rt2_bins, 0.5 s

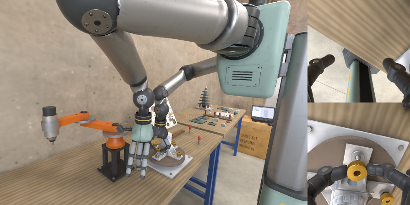R 395 113 89, 4 2 -100, 95 30 5, 22, tips 0 -23 129, 23 82 143, 0 17 130, -23 83 143. L 304 330 180, 0 0 -100, 52 -85 0, 74, tips 0 47 145, 23 -101 131, 0 -45 146, -23 -101 131. Base. Camera -37 695 496, 62 -76 -19, -77 -64 4

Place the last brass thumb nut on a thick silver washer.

0 128 128 126 127 127 126 240 128 128 128 128 128 128 128 128 128 128 128 128 128 128 128 128 128 128 104 128 128 128 128 128 128 128 128 128 128 128 128 128 128 128
